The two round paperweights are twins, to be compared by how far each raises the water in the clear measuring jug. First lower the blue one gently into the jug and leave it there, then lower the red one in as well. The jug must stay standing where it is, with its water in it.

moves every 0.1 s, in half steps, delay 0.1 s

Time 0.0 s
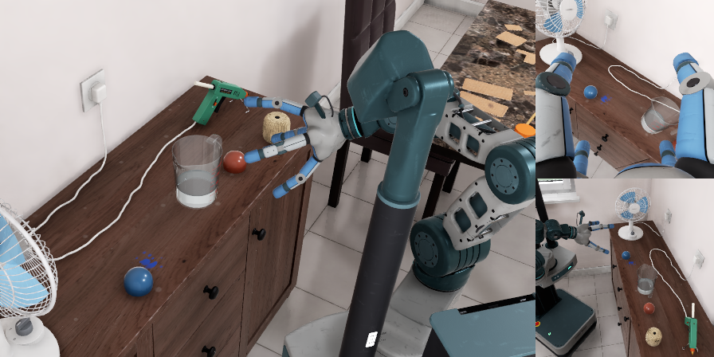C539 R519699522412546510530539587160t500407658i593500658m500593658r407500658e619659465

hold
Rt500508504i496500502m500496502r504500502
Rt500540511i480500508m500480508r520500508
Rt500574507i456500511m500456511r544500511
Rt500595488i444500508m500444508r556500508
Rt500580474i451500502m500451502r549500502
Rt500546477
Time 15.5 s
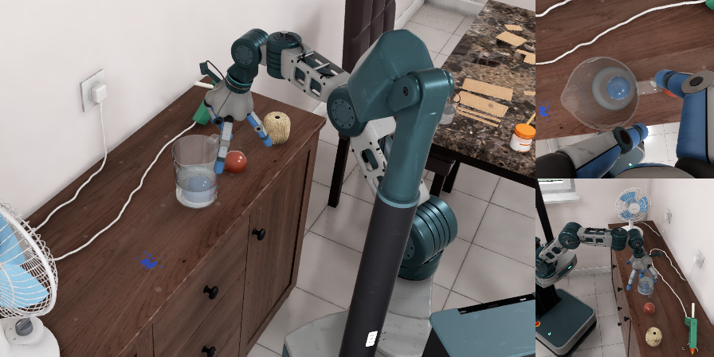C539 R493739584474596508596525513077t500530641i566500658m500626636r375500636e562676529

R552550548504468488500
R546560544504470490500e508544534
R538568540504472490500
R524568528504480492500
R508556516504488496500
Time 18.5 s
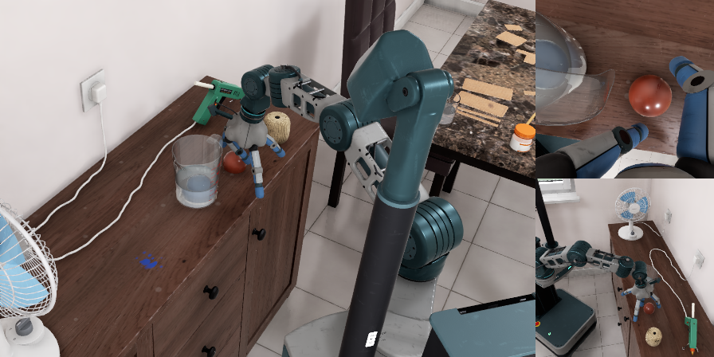C539 R505772599484599505588512546077t500530641i587500658m500626636r375500636e561694540

R498504502
hold
hold
Ri493500501
Ri484500504
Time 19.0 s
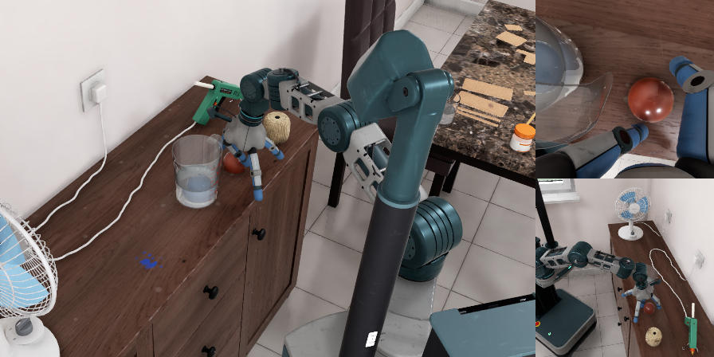C539 R505773599483598505588512546077t500530641i587500658m500626636r375500636e560695541

Ri484500504
Ri484500503
Ri484500502
Ri485500501
Ri484500501
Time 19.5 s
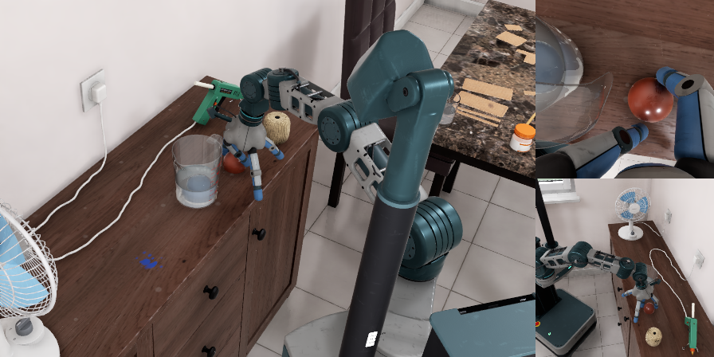C539 R505773599483598506588512546077t500530641i568500662m500626636r375500636e560695541

Ri484500500
Ri483500500
Ri483500499
Ri483500499
hold
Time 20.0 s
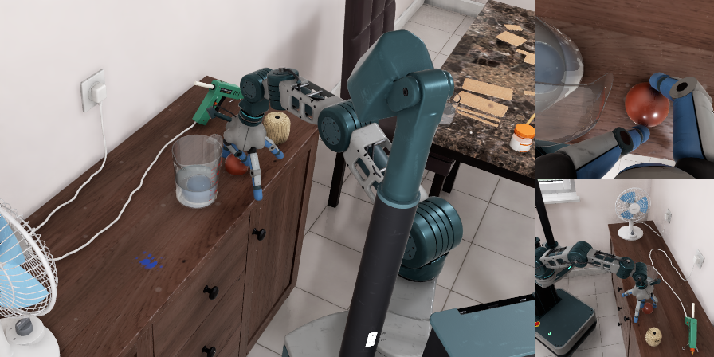C539 R505773599483598506588512546075t500532639i558500663m500626636r375500636e560695541

hold
R500514498e500514502
R502524498
R502532498
R502538500
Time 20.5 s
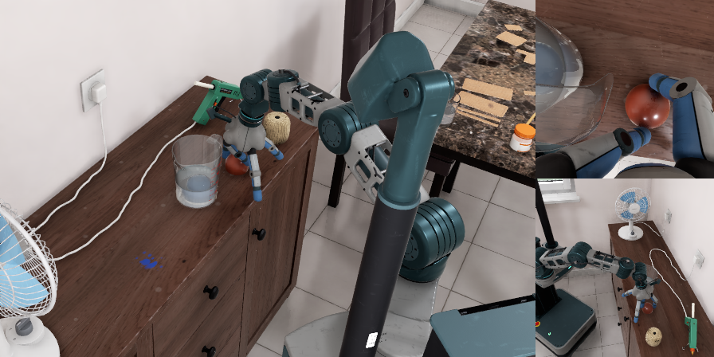C539 R505774599483598507588512546073t500534637i558500663m500626636r375500636e561696540

R502530500t500494506
hold
R502512500
R502502500
R502492500
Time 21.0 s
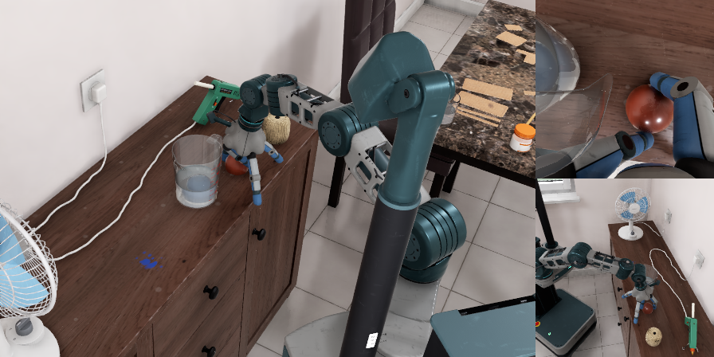C539 R505776599483598508588512546069t500538633i559500663m500626636r375500636e560697540

R502484500
R500476500
R500468500
R500458498
R502450494
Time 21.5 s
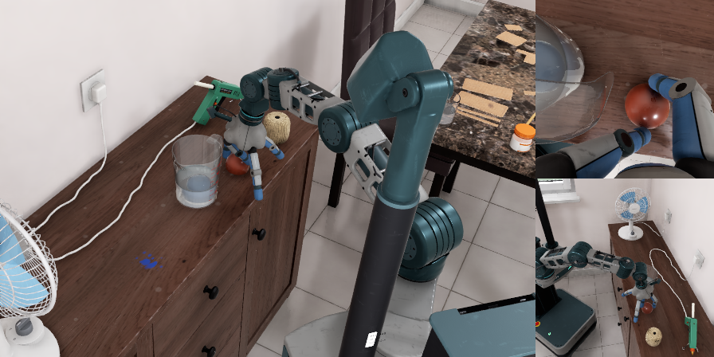C539 R505772599484598506588512546075t500532639i553500663m500626636r375500636e560695541

R506436484i494500499
R510420474e518460480
R512428468e522468478
R508462480e512482488
hold
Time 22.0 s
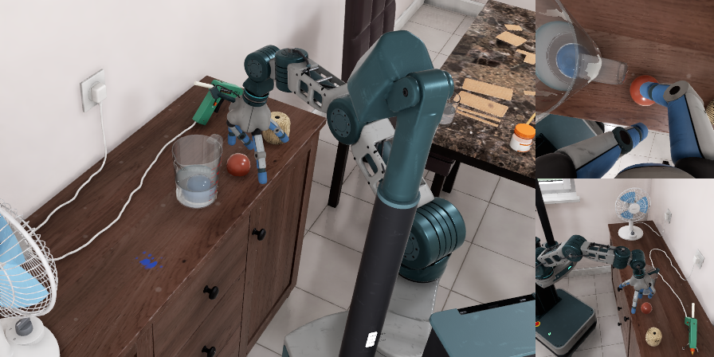C539 R507755594483598506588512546078t500529642i541500662m500626636r375500636e564687536

hold
hold
Ri504500499
R500500500i511500500
Ri516500501
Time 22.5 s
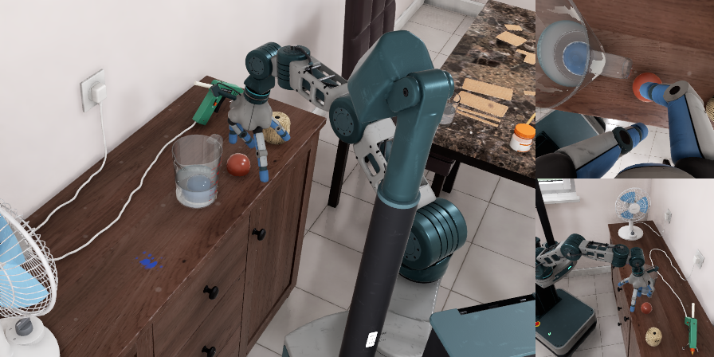C539 R507754593484598505588512546078t500529642i542500661m500626636r375500636e565686536

Ri516500501
Ri517500500
Ri517500499
Ri517500498
Ri517500497
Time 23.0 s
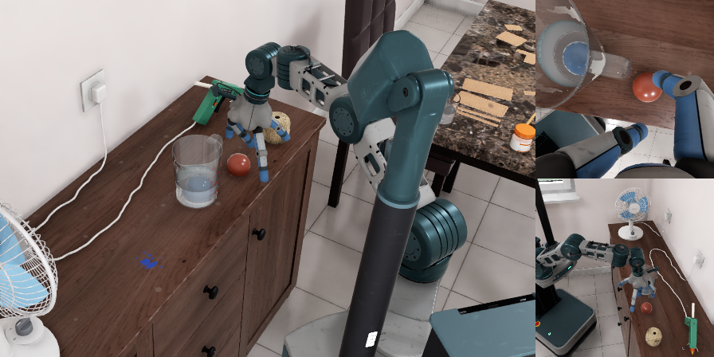C539 R507754593484598505588512546078t500529642i566500662m500626636r375500636e565686536

Ri516500496
hold
hold
R502510502498508502500
R502518502498516506500
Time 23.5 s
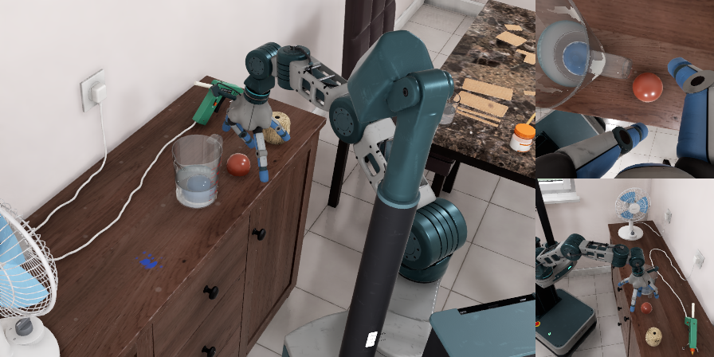C539 R507754593483598505588512546078t500529642i586500658m500626636r375500636e565686536

R504522502496520508500
R502518502496522510500
R502518502496522512500
R502516502498522512500
R502516500498524510500
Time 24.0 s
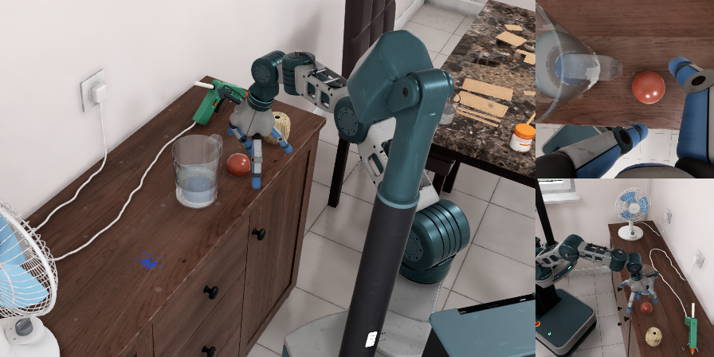C539 R507759594477597506593520529078t500529642i587500658m500626636r375500636e568686536

R502518502498524510500
R498522502498522512500
R498526504500522510500
R490540504500514506500
R484550508e486528512
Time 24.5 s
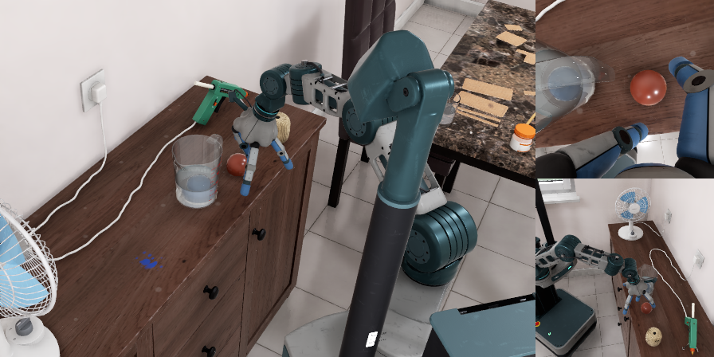C539 R507764595470595510595529509078t500529642i587500658m500626636r375500636e571685535

R482544510e484532514
R486530508
R492514504
R498506502
hold
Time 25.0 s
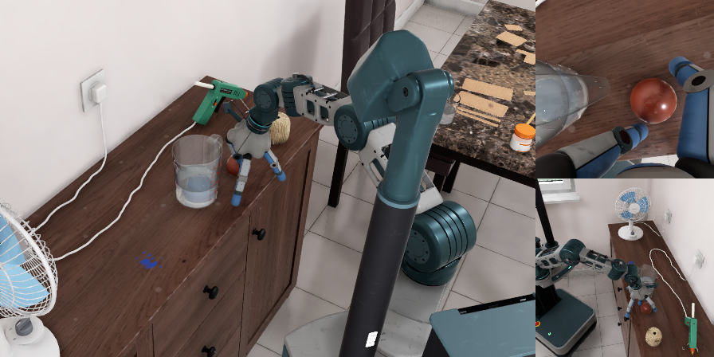C539 R503774596469595510595530507078t500529642i587500658m500626636r375500636e568691537

hold
hold
Ri490500502
Ri484500504
Ri484500503
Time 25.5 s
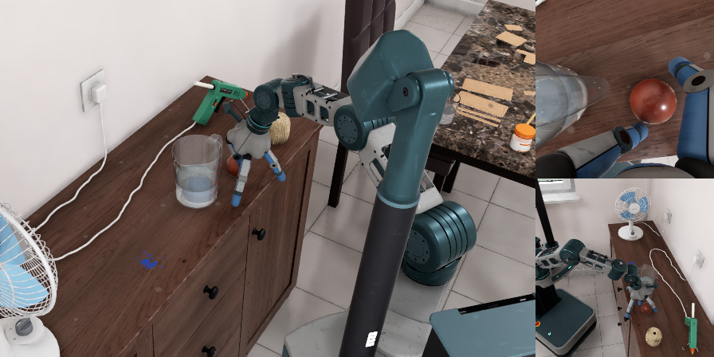C539 R503774597469595511595530507078t500529642i585500658m500626636r375500636e568691537

Ri485500503
Ri486500502
Ri487500502
Ri486500501
Ri485500500
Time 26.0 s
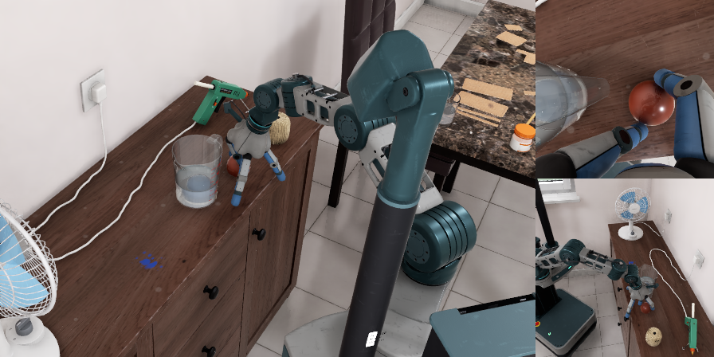C539 R503773597469594511595530507078t500529642i564500662m500626636r375500636e568691537

Ri483500500
Ri484500500
Rt500498502i486500500
Rt500497503
Ri488501500
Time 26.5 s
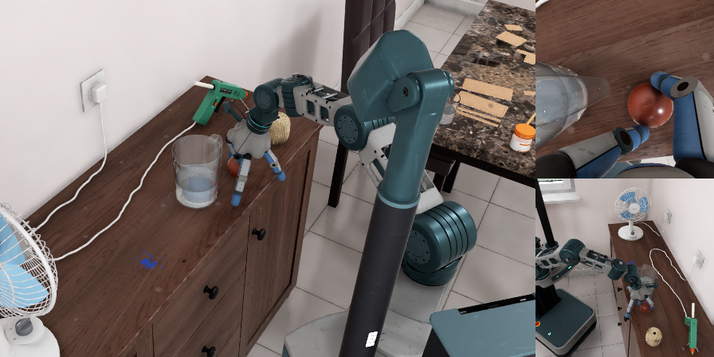C539 R503773597469594511595530507076t500531640i561500663m500626636r375500636e568691537

R500508500t500496503i488501500
R500520500
R502530500
R502536500
R502532500
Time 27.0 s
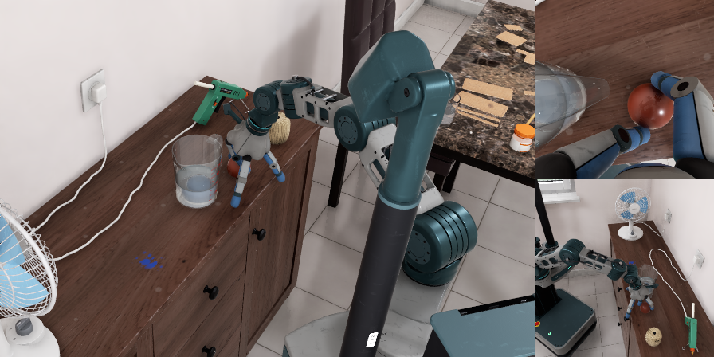C539 R503775597469594512595530507074t500533637i562500663m500626636r375500636e567691537

Rt500493507i485500500
R502512500
R502504500
R502494500
R500486500
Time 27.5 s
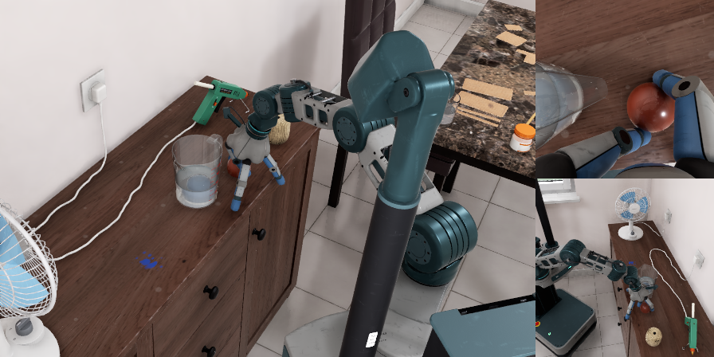C539 R503777597469594512595530507074t500533638i564500663m500626636r375500636e567692537

R500476502
R498468500
R504464498
R508460492
R520452480
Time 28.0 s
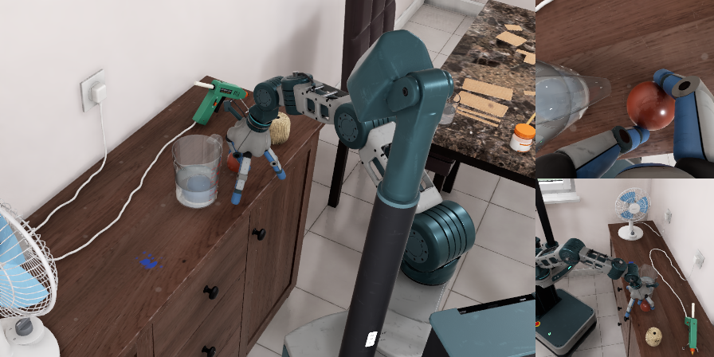C539 R504771596469595511595530507076t500532639i565500663m500626636r375500636e568689537

R532446464500502502500
R546442452e552456454
R554444440500504502500
R556446430500506502500
R554446424498506502500
